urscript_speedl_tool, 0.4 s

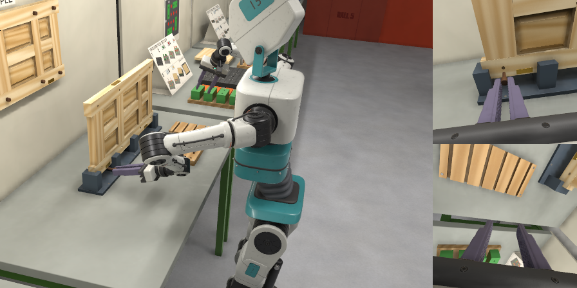R -18 725 2044, -32 88 36, -94 -34 0, 48. L -319 867 1470, -94 26 23, 24 0 97, 13. Base. Camera 939, 3 45 89, 100 -6 0

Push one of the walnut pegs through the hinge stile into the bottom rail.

speedl(in_tool([0.000, 0.000, 0.000, 0.00, 0.00, 0.00]), a=5) # right
rq_move(160) # right
speedl(in_tool([0.002, -0.001, 0.009, 0.00, 0.00, 0.00]), a=5) # left
rq_move(255) # left
set_base([0.000, 0.000, 0.000])
